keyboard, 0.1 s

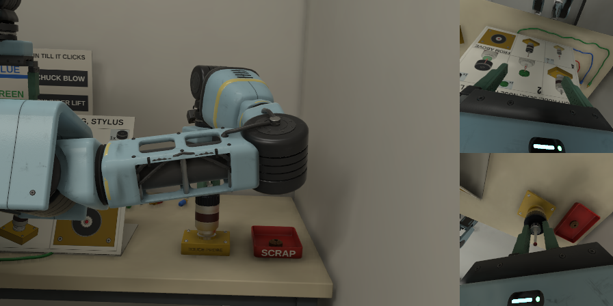R -35 248 965, 0 100 -1, 74 1 68, 26. L -444 93 944, 0 100 0, -100 0 0, 110. Base. Camera 1289, 1 18 98, 100 -4 0

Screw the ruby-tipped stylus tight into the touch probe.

R> q6 z8
